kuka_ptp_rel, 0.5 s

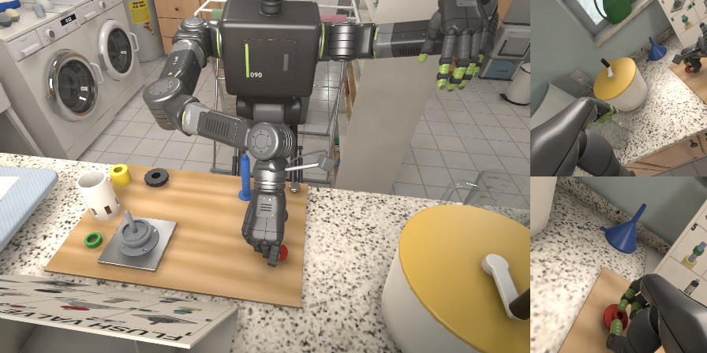R joints 91 4 -78 63 -134 77 -110, 667 30 23, 2 10 -99, 99 -17 0, 5, tips 18 32 107, 18 60 108, 6 44 64, -10 41 57, -21 41 52. L joints 124 64 -65 106 -90 106 -139, 430 320 306, 0 0 -100, -100 0 0, 96, tips 15 12 123, 21 -106 124, 4 -106 125, -13 -107 122, -28 -104 102. Torso joints 205. Camera 1012 11 555, -73 -1 -68, -3 100 1

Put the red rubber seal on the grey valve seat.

R: PTP_REL {A1 0.76, A2 -0.15, A3 0.28, A4 -0.18, A5 0.54, A6 0.55, A7 -0.34}
R: GRIP(0.0)
R: SET_ring({ring_x 0.0, ring_y 1.7, ring_z -0.3})
R: SET_little({little_x -0.8, little_y 1.7, little_z -1.5})
